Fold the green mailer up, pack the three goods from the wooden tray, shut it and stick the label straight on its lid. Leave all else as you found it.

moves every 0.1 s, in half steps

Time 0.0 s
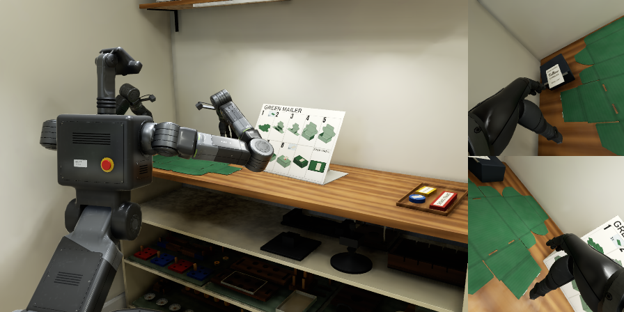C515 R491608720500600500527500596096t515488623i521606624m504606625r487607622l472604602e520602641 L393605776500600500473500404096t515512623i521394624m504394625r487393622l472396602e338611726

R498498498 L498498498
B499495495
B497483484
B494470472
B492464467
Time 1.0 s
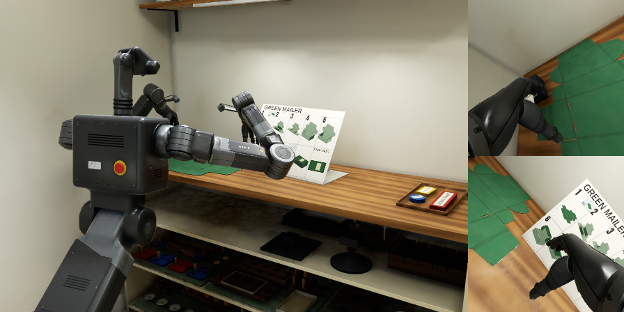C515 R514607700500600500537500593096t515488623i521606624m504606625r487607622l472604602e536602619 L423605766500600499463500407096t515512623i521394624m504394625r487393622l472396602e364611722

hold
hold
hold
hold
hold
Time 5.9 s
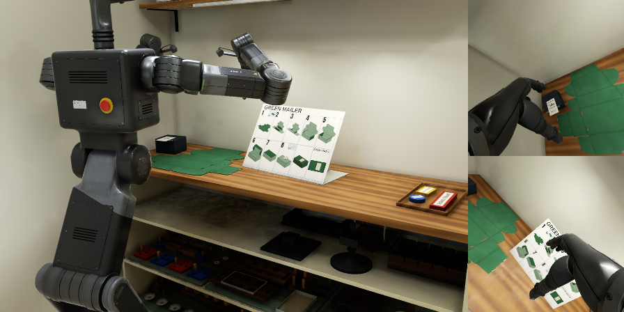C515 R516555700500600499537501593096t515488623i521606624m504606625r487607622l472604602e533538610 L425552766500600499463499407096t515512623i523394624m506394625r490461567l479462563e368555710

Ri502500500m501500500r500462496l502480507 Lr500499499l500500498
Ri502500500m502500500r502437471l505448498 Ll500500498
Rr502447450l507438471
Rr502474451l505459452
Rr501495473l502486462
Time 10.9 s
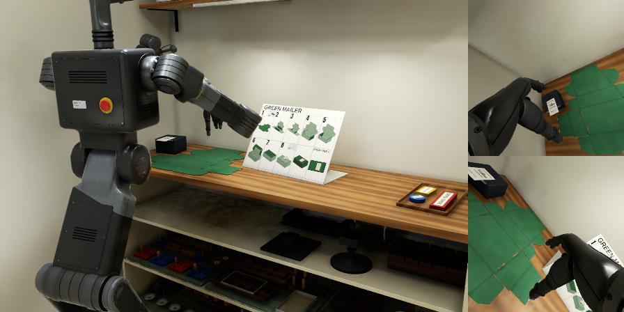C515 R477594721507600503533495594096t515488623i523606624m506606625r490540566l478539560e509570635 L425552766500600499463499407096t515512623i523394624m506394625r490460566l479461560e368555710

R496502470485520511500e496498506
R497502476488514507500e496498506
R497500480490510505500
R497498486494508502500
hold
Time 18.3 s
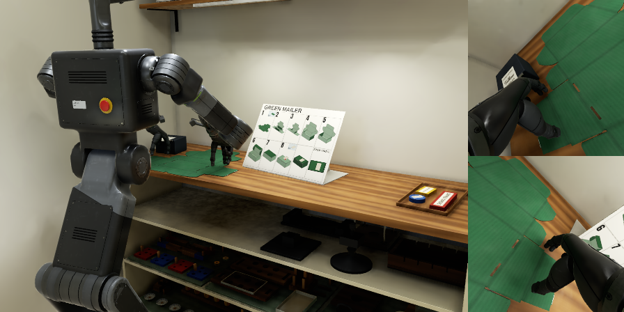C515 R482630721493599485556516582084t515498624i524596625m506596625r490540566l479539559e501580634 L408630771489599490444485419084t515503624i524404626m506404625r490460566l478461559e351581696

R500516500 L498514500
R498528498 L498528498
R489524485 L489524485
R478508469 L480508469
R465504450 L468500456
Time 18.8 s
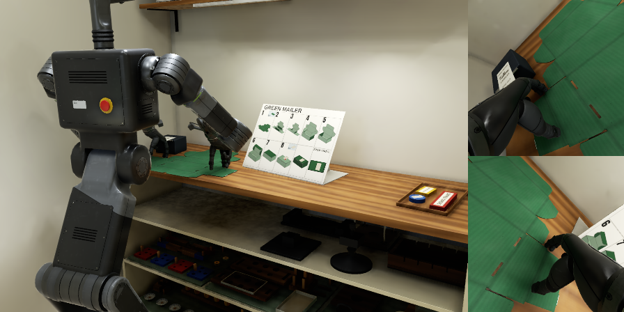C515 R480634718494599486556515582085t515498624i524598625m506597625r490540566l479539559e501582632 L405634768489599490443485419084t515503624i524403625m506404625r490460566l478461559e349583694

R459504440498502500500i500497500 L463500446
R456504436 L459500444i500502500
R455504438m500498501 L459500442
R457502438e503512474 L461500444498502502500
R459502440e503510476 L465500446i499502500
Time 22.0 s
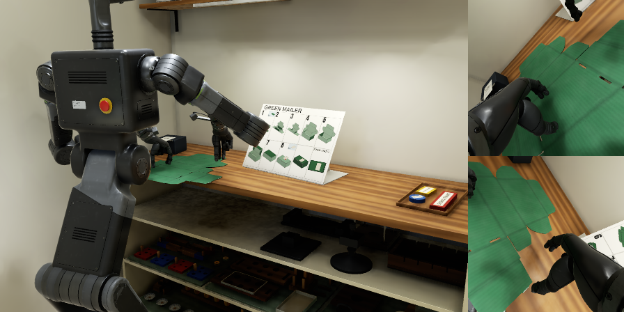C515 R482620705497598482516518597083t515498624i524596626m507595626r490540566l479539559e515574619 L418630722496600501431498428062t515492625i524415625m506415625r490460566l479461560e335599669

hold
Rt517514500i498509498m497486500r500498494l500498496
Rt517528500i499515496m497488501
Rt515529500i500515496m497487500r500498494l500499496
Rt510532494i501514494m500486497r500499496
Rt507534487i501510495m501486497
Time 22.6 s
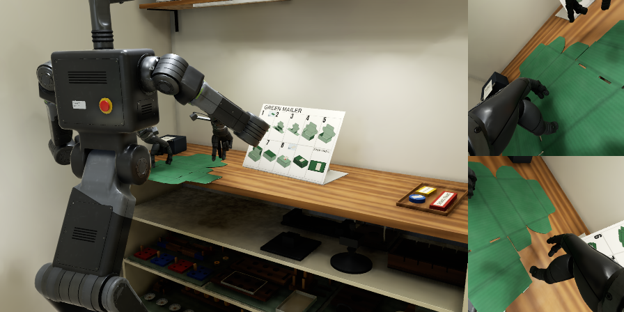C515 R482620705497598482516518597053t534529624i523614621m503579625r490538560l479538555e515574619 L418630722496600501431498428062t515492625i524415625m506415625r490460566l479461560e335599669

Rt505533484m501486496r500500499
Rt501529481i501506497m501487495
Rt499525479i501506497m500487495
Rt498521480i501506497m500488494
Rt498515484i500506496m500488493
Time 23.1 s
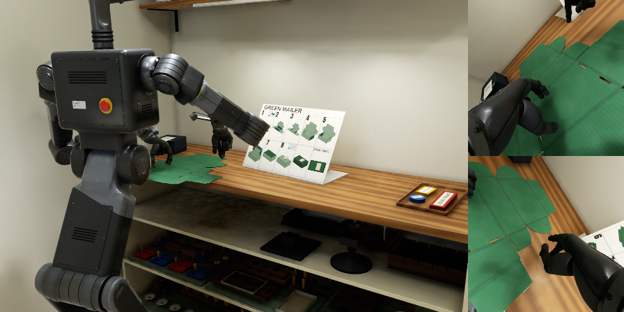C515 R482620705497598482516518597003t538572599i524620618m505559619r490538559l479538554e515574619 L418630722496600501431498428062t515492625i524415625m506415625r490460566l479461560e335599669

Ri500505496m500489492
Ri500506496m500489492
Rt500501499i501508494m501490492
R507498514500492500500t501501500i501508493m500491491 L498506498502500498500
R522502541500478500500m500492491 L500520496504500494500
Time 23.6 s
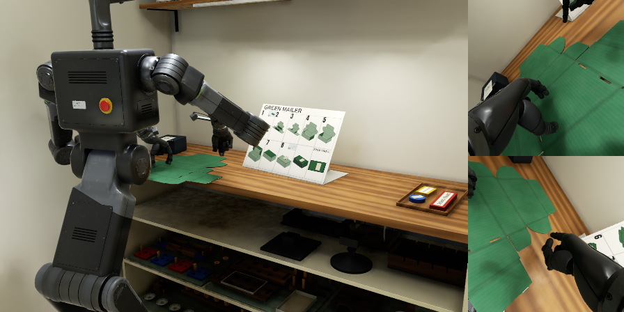C515 R483620705497598482516518597000t536583587i525630611m505541606r490538559l479538554e515574620 L418630722497600501431499428062t515492625i524415625m506415625r490460566l479461560e335599668

R536502564498468500500i501505495m500492490 L498526496508500492500
R540502574498464500500m500493490e491472557 L498518496511500487500
R542502578498462500500i500505495m500494489 L498508496515500485500
R542504580500462500500i500505495m500495489 L498502494515500481500
R540512576500464500500m500497491 L498500492515500481500
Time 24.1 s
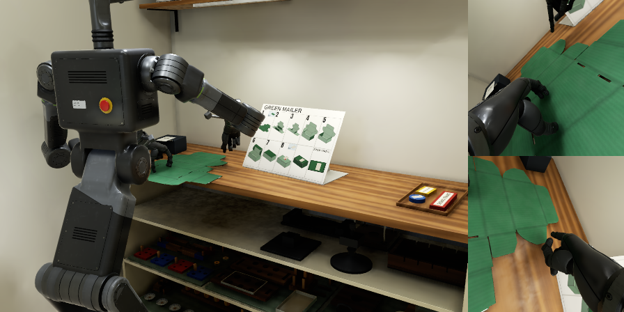C515 R493622724503598480484521597000t537583587i525633608m505529588r490538559l479538554e511568634 L418634721508599511432513428063t514493624i524415625m506415625r490460566l479461560e330601661

R536522574500464498500i501505495m501499493 L498500492517500481500t501499500
R527532561500466498500m501501495 L498500492515500483500
R516536541500474498500i501505495m500501495 L498500494511500485500
R512538527502480500500m500501496 L498498494509500489500
R509538524502482500500i500505495m500502496 L500498494509500489500t502499500
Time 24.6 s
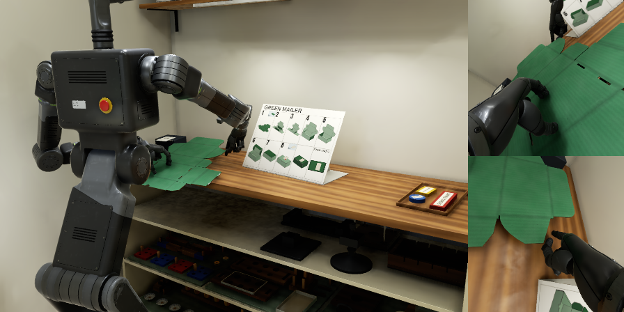C515 R500630738508598480460521589000t537583587i526636606m505529578r490538559l479538554e498563652 L418634720520595522434530431063t514492624i524415625m506415625r490460566l479461560e325601654

R507530516502486498500i500505495m500502496 L500500494508500492500t502499500
R500514508500492498500m500502496
Rm500502496
R500498498i500500499m500502497
Rm500503497
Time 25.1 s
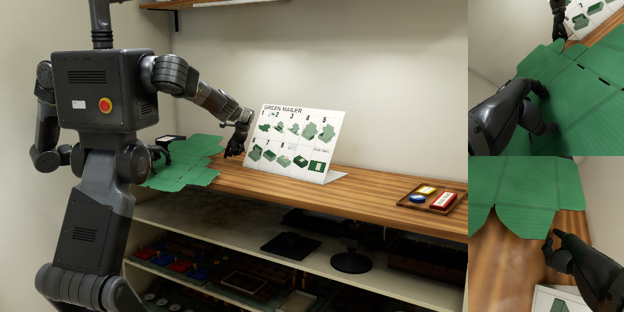C515 R500634741509598481454521586000t537583587i526640601m506532572r490538559l479538554e490560659 L418634720524594525435534432062t515492624i524415625m506415625r490460566l479461560e324602651

Rm500503497
Ri500503497m500503497
R500498498m500503497
R490498503m500503497
R477498511i501500500m500503497
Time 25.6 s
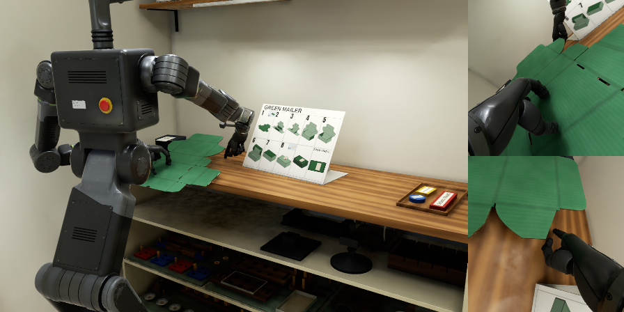C515 R500634741509598481455522586000t537583587i526641601m506537567r490538559l479538554e490560659 L418634720524594525435534432062t515492624i524415625m506414625r490460566l479461560e324602651

R463496518i500499501m500503497
R457496520
R465492516 L500502502496500506500
R480488507i500499501 L502504504485500517500
R494482500t499499499 L504508508477500525500
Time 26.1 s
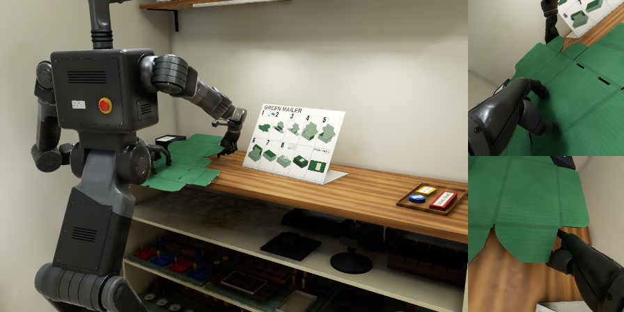C515 R492633745510598481455521586000t537583587i526639602m506540564r490538559l479538554e484558663 L418634720519596521434528430062t516491624i524415625m506414625r490460566l479461560e325601654

R498482498t498496502 L504512508474500529500
R498480498t499494504 L502516508474500531500m500500501
R496478498t500493504 L500520508472498532500
R496482498t499494503 L496520508477498525500t499500500m500499501
Rt499498499i500501498 L494518504487500517500
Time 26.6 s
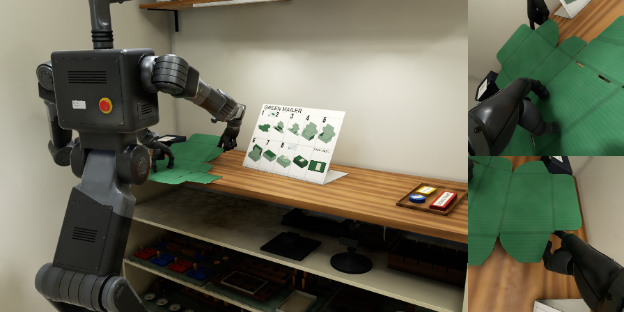C515 R491629744509598481455521587000t535577590i526638603m506540564r490538559l479538554e489559660 L419635721498600502431500427062t517492624i524415625m506416625r490460566l479461560e336599668

Rt498503495i500503496 Lt499500500
Li499498501m500497501
R496496502i501503497
Rt499501498i501500500 Li499498501m499496501
R496494502t499501498i502498503 Li499498501
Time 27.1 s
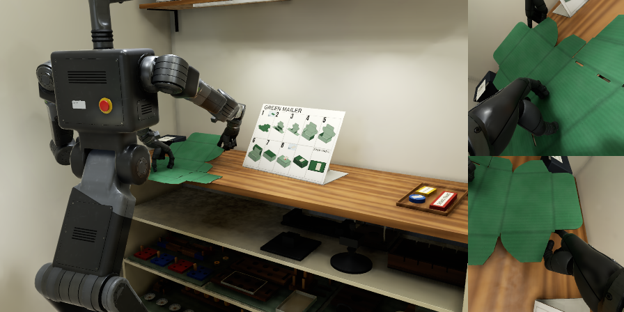C515 R491628744509598481455521587000t533579586i526641600m506540564r490538559l479538554e489559660 L419635722496600500431497428062t516492624i524415625m506416625r490460566l479461560e336599668

R494476494506498502500
R491452484512496505500 Li499497501
R486436473517494509500t503501499i499500500l499499500e578522432 Li499497500
R482428467519494511500t503500499i498504495e572514432 Lm500497500
R474428459519494511500e566514430 Li499496500
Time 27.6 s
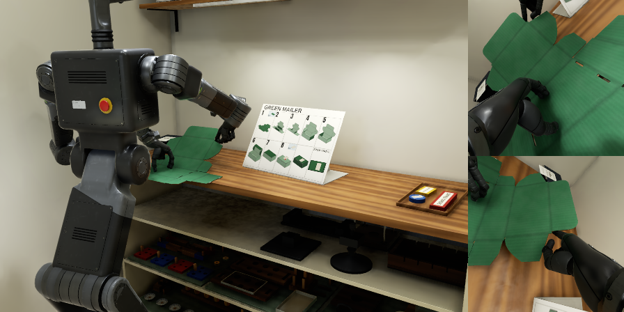C515 R489617740505599491451510587000t535580584i525639603m506540564r490538559l478537554e502563648 L419635722496600500431497428063t515492624i524415626m506414625r490460566l479461560e336599668

R465434450519494511500t502500499 Lm501498500
R507526518492502496500i502504495 L498500502500500500500
Ri504504495
Ri506504495 L500500504m500501500
Ri506504495 L498502502m500502500
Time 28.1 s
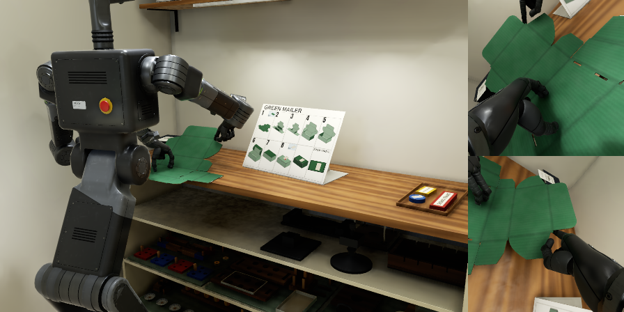C515 R489618740504599490452510587000t536580583i526640601m506540564r490538559l478537554e503564648 L419635722497600500431498428065t515492624i523413626m507412625r490460566l479461560e336600668

Ri505504495
R497490490504498500500i502504495 Li500499500
R485470473510496503500i499504495 L496508494496500504500
R467442450521494509500i496504495 L494518496494498508500i501501500
R458430434523492511500i494504494 L492520494495498510500i501502500
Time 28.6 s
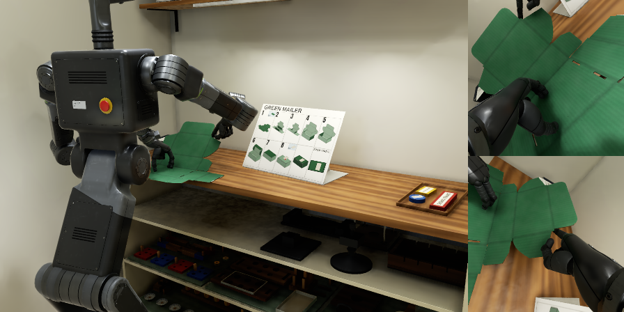C515 R486612736502600497450503587000t536580583i527642599m506540564r490538559l478537554e508566641 L419635722496600499431496428064t515492624i523412626m507414625r490460566l479461560e337599669

R454436432521492511500i495504494 Li501502500
R452450436515492509500 L492522494i501504500
R450460433508490508500i500504495 Li501505500
R448464427506488506500 Li501505500m500501500
R444466425506486506500i502504495 Li501506500
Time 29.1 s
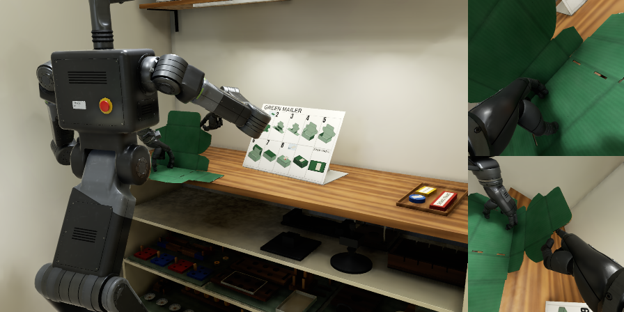C515 R476600720496599509445490583000t536580583i520644596m506540564r490538559l478537554e517569624 L419635722495600500431496427064t515492624i523411625m507414625r490460566l479461560e337599669

R461476450 Lm499500500
R498500502498498500500 Li501507501
R531518546494506498500i501501498 Lm499500501
R542528566494508496500i499501498 Li501509501
R542530568494508496500i499502497
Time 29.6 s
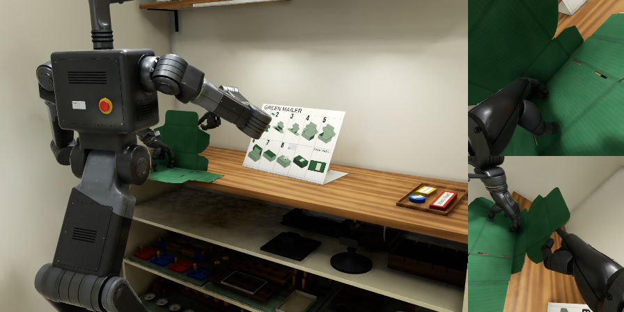C515 R474599718494599510444489582000t536580583i521646593m506540564r490538559l478537554e517569625 L419635722495600500432496427064t515492624i524411625m506415625r490460566l479461560e337599669

R540530564494508494500i499503495 Li500509501
R537534560492508492500i499503495 Li500510501
R535538558487506491500
R533544556485504491500i499503496
R533546556485504491500i499503495 Li500511500m500498500
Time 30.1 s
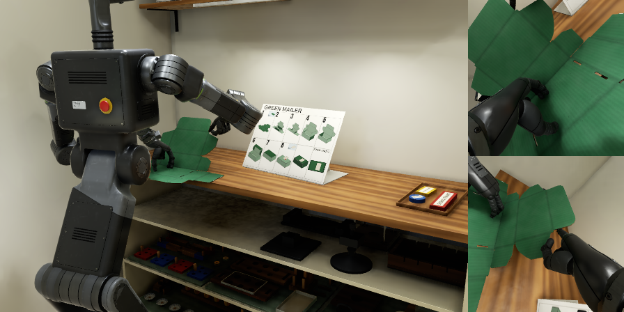C515 R485610734500600500449500586000t536580583i517647592m506540564r490538559l478537554e509567639 L419635723495600500432497427064t515492624i524412625m506415625r490460566l479461560e337599669

R526538545489504491500i499503495
R515520525i499502497
Ri499501497 Li499511500
R500498500500500498500i499501498
R498498498i499501498 Li499511500
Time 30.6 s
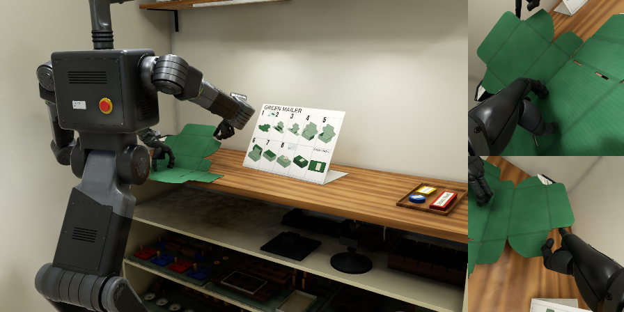C515 R489615740504600495450507586000t536580583i516650588m506540564r490538559l478537554e504564646 L419635723495600500432497427064t515492624i524413625m506414625r490460566l479461560e337599669

Li499512500
hold
Ri499502497
Ri499502496 Li499512500
R496496502i499502496 Li499513500
Ri499502497
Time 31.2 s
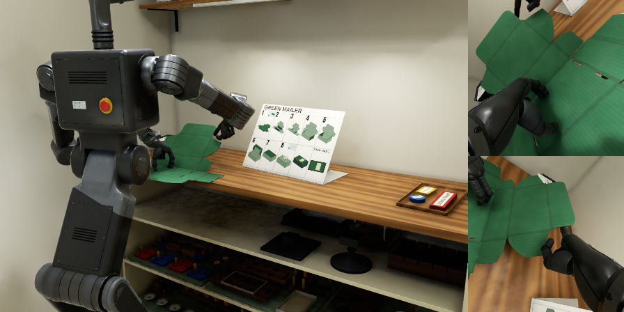C515 R489615740505600494450507586001t536580583i514652583m506540564r490538559l478537554e504564646 L419635723495600500432497427064t515492624i524413625m506414625r490460566l479461560e337599669

Ri499501497
Ri499501497
Li499513500m501499500
L488518493t500497500i500510500m501502500
L474500503498500504500t500495500i500507500m500505500
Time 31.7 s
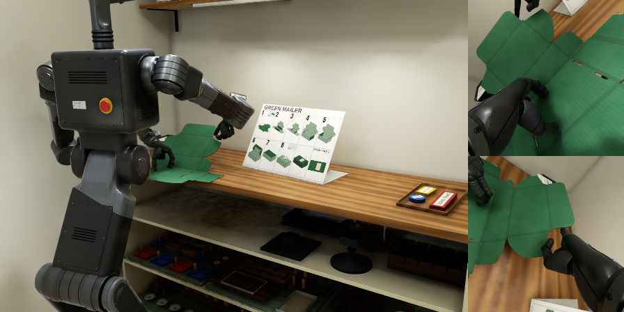C515 R488615740505600494450507586001t536580583i512652583m506540564r490538559l478537554e503564647 L419635723495600500431497427063t515492624i524413625m507414625r490460566l479461560e337599669

L455480518502500500500t500495500i500506500
L434476544t499495500i499504500m500505500
L419482564502500498500t500494500i500503500l500500499
L408494575t499500500i500501500l500501500
L404498577t500497500i500502500m500503500
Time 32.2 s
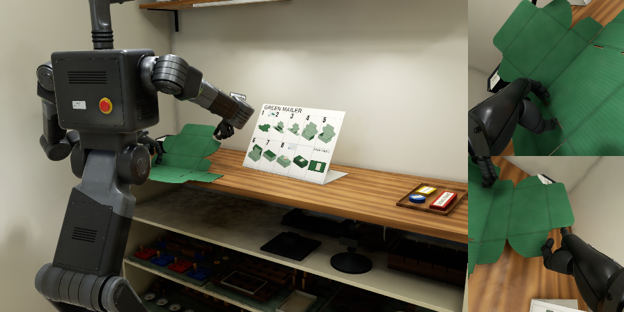C515 R488615741505600494450507586001t536580583i512652583m506540564r490538559l478537554e504564647 L403632734496600501431498427048t515484624i524422625m507421625r490460566l479461559e325595672

L404498575502500500500t500501500i500499500m499500500
Ri500502496 L410498571
L436508548i500499500m500499500l500499500
Ri500502496 L467522524
L492532506
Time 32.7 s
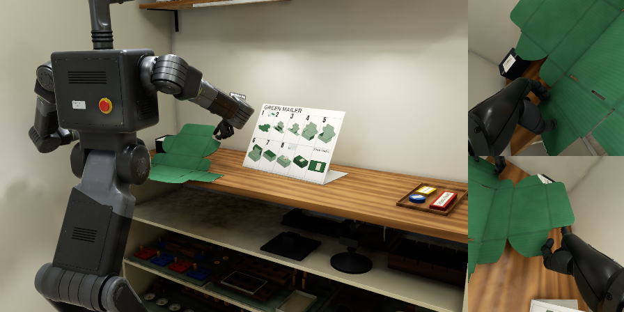C515 R488615741505600494450507586002t536580583i512653581m506540564r490538559l478537554e504564646 L385633749497600501431499427049t515485624i524421625m506421625r490460566l478461560e315588675

L500534502
Ri500501498 L500530498
Ri499501497
Li500496501
Ri500501497 Lt500498500i500495501
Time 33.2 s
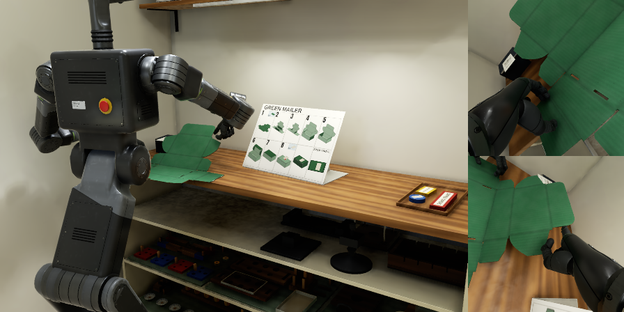C515 R488615740505600495450507586002t536580583i511653579m506540564r490538559l478537554e503564647 L385635750497600503431500427049t515487624i524425625m506422625r490460566l478461560e316589675

Lt500497500i500494501m500499500
L496532494i500493501
L496536494t500496500i500492501
R500500502 L496538494i500491501
Ri500502495 Lt501495501
Li501490501
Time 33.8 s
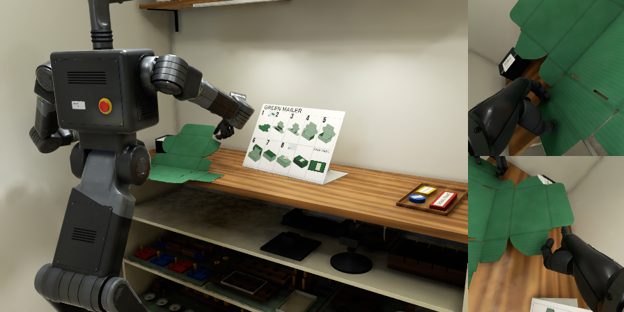C515 R488614740505600495450507586002t536580583i511653580m506540564r490538559l478537554e504564647 L385635750497600503431500427050t515487624i523424625m506421625r490460566l478461560e316589675

Lt501495501i501489501
hold
Rt499503502i508497507 Lt501495500i501489501
Rt501503502i510493514 Lt501494500i501488501
Ri510492514 Li501487501
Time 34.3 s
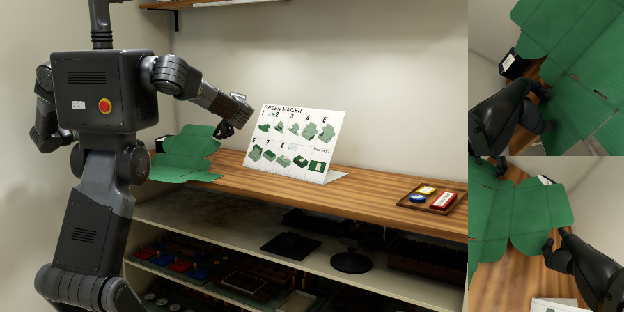C515 R488614740505600495450507586000t537582585i518647592m506540564r490538559l478537554e504564647 L385635750497600502431500427049t515486624i524424625m506421625r490460566l478461560e316589676

Rt501501502i510491513
Li501487501
Ri504498502 Li501486501
hold
Li501485501
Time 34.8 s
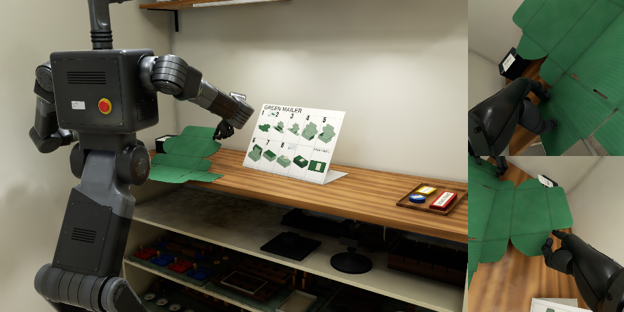C515 R488614740505600495450507586000t537583586i526637604m506540564r490538559l478537554e503564647 L385635750498600503431500427049t515486624i524423625m506421625r490460566l478461560e316589676

Ri500503496 Lt501494500
hold
Li501484500
hold
Li501483500
hold
Li501483500
hold
R502504508
R503506510
hold
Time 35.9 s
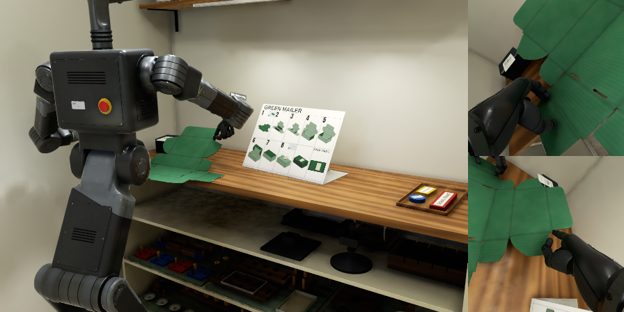C515 R488615740505600495450507586000t537583586i525638604m506540564r490538559l478537554e503564647 L385635750498600503431500427049t515485624i523421625m506421625r490460566l478461560e316589675

hold
Ri501505495 Li501483500
hold
hold
Ri501504495
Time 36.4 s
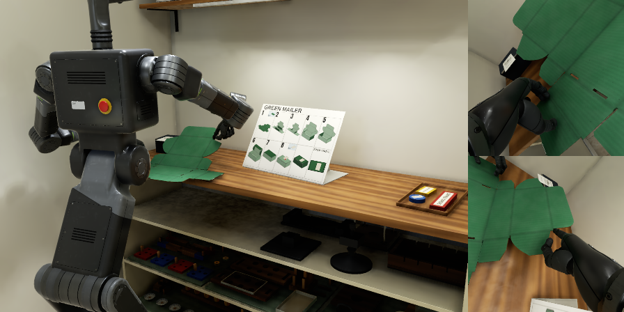C515 R488615740505600495450507586000t537583586i526641600m506540564r490538559l478537554e503564647 L385635750498600503431501427049t515485624i523421626m506421625r490460566l478461560e316589675

Ri501504495
R503508516500498500500i501504495
R508516538500492502500i501504495 Li502484499
R501516546502488502500i501504495
R482502533502488502500i501502497
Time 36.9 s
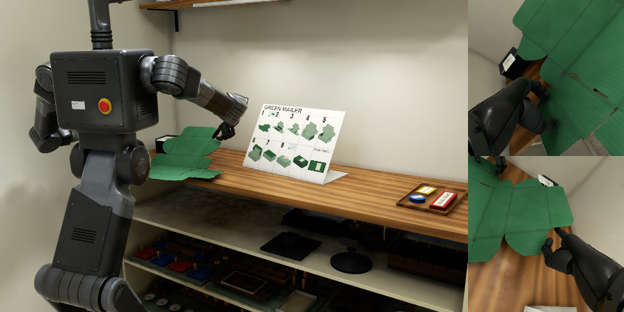C515 R489617746504600496445506584000t537583586i527646594m506540564r490538559l478537554e498562653 L385635750497600503431500427051t516485624i524417625m506421625r490460566l478461560e316589675

R470482506506490504500i500499502 Lt500495500
R466462472510494505500t498500498e545518451 Lt499495500i502488500
R463454448512496507500t498497500e562526427 Li500496501m500501500
R463448440513496509500t499495503e560522425 Lt499492499i500502500m500503499r500500498l501500498
R463450438511494509500t498497501 Lt500490499i500504500m500504499r500500497
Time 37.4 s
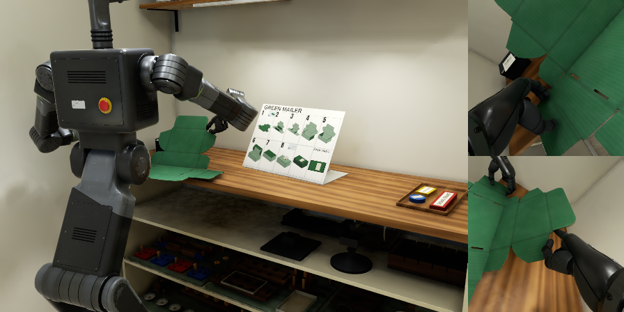C515 R480606737498600506442494581000t535580587i526643598m506540564r490538559l478537554e507565642 L385635750497600503432500427051t515487624i523419625m506423625r490460565l479461559e316588675

R462456436508492508500t500501499 Li500504500r500500497l501500497
R460464434504490506500t501503498 Lr500500497
R458470430502488506500t502503499 Lt500490499r500500497l500500498
R458474430504488506500t502502500 Lr500500497l500500498
R458482430504488506500 Lt500491500m500499501r500500497l500500498
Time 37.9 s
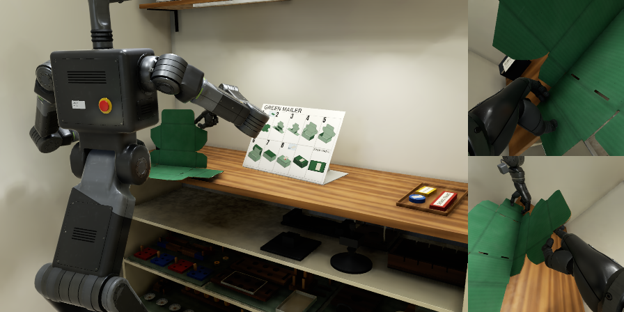C515 R470597719493599511435487575000t536583585i526643598m506540564r490538559l478537554e515568628 L385635750498600503432500427051t515487624i523419625m506425624r490460560l479460555e317588676

R458492430502488504500t501500501 Lt500492500i500502501r500499498l500499498
R458502430502486504500t501500501 Li500502500
R456510430502486504500 Lt501493500r499498500
R454514430500484502500 Li500501500m500499500
R456518432498484498500 Lt501494500r500499501l500500501
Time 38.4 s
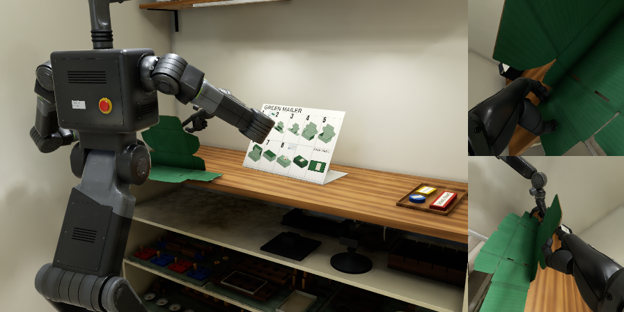C515 R459598700489599512427484567000t538583586i526643598m506540564r490538559l478537554e519571615 L386635750497600503431500427051t514487624i523419625m506423625r490458559l478459554e317588676

R458524432494486494500
R463528438490486493500 Lr500500501
R469528452489488491500 Lt501493500
R476528463492492492500
R481528473494494492500 Lt501492500m500501500
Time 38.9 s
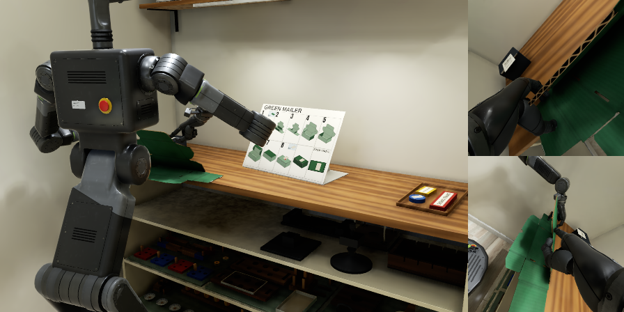C515 R452605685495600506421493561000t538583586i526643598m506540564r490538559l478537554e520572610 L386635750497600503431500427051t514487624i523419625m506423625r490458560l478459555e317588676

R485530475494494494500 Lr500500499
R485528477496494494500 Ll501500499
R489524483496496494500
R494512492 Lt501493500
Lm500499500
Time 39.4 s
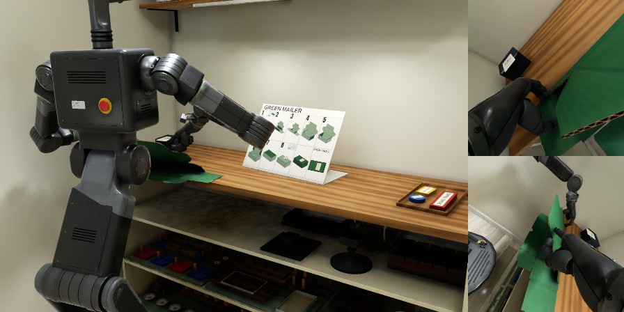C515 R450610680499600503419498558000t538583586i526644597m506540564r490538559l478537554e519574608 L385635750497600503431500427051t514487624i523419625m506424625r490459559l479459554e317588676

Ll500500501
Lr500500501
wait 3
R498500504 Lt501492500m500501500r500500499
Ll500500499
hold
hold
R498502504
Lt501493500m500499500
R496504502 Lt501494500r500500501l501500501
R496504502
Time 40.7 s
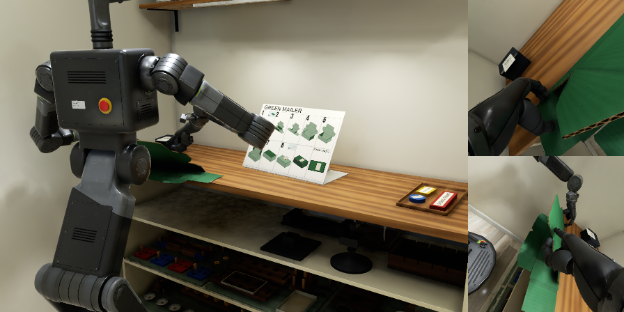C515 R449610680499600502419498558000t538583586i526643597m506540564r490538559l478537554e519574608 L386635750497600503431500427051t514487624i523419625m506423625r490459560l478460554e317588676

R496504502
R498504502498498498500 Lt501493500
hold
R498504502 Lt501492500
Lr500500499l500500499
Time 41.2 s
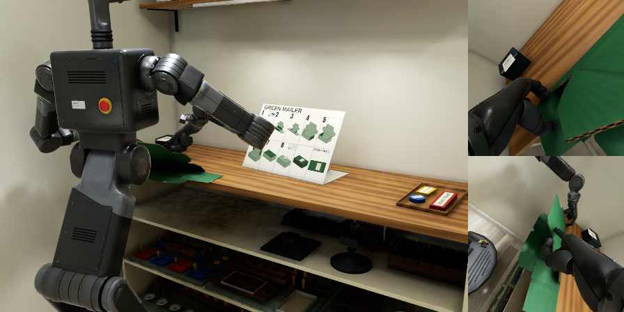C515 R449611680499600502418498558000t538583586i526643597m506540564r490538559l478537554e518574608 L386635750497600503431500427051t514487624i523419625m506423625r490459560l479460555e317588676

R498504502
R498504502
R496504502
R496504502498500498500
hold
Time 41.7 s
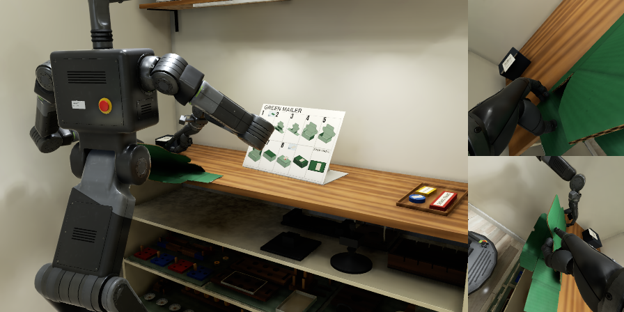C515 R449612679499600502418498558000t538583586i526643597m506540564r490538559l478537554e518574608 L386635750497600503431500427051t514487624i523419625m506423625r490459560l479460554e317588676

R498502502
R498502502
R498504502
R498504502
R498504502
